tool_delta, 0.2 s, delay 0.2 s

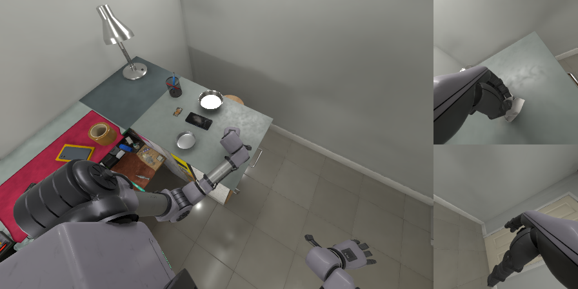R 520 750 -109, 51 84 -21, 82 -40 40, 96, tips 15 -12 123, 26 105 124, 5 106 125, -16 106 122, -40 102 103. L 94 751 389, 1 100 1, -20 2 -98, 0, tips 16 -42 122, 21 -58 124, 5 -57 123, -12 -43 56, -28 -40 51. Base. Camera 967, 0 90 44, 100 0 0

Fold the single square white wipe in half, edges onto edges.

R500500500t500500500i500500500m500500500r500500500 L500500495t500495499i500505499m500504500r500500500l500500500 B500500500
